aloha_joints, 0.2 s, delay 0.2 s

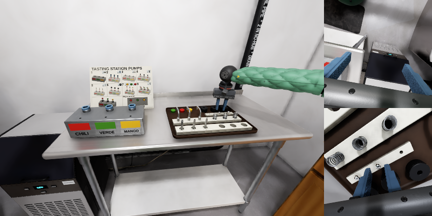R joints 115 58 -115 95 -78 86 -128, 801 -440 983, 0 0 -100, 31 95 0, 28. L joints 18 113 6 121 122 -98 31, 485 514 1201, 0 0 -100, 0 100 0, 110. Torso joints 555. Base. Head -6 27. Camera 150 -9 1343, 88 -9 -46, -10 -99 0
[0.316, 1.973, 0.098, 2.114, 2.123, -1.713, 0.539, 1.00, 2.013, 1.021, -2.006, 1.664, -1.353, 1.495, -2.236, 0.25, 0.555, 0.000, 0.000, 0.000, -0.105, 0.473]

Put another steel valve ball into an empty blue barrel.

[0.316, 1.973, 0.098, 2.114, 2.123, -1.713, 0.539, 1.00, 2.003, 1.022, -2.006, 1.666, -1.360, 1.486, -2.234, 0.25, 0.555, 0.000, 0.000, 0.000, -0.102, 0.472]
